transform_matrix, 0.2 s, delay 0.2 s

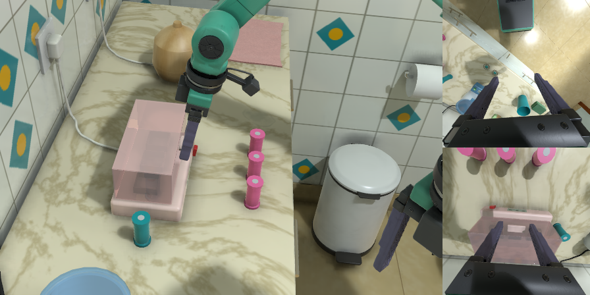R 375 -532 948, 12 -13 -99, 71 70 -1, 58. L 449 -37 1126, 0 0 -100, 0 100 0, 80. Camera 846 56 1602, -52 -54 -66, -76 64 6
right matrix: -0.689 0.715 0.117 0.375 0.704 0.699 -0.127 -0.532 -0.172 -0.005 -0.985 0.948; gripper: 0.058
left matrix: -1.000 -0.002 -0.002 0.449 -0.002 1.000 0.001 -0.037 0.002 0.001 -1.000 1.126; gripper: 0.080

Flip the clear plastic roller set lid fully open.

right matrix: -0.689 0.714 0.122 0.377 0.703 0.700 -0.130 -0.533 -0.178 -0.004 -0.984 0.951; gripper: 0.038
left matrix: -1.000 -0.002 -0.001 0.449 -0.002 1.000 0.000 -0.037 0.001 0.000 -1.000 1.126
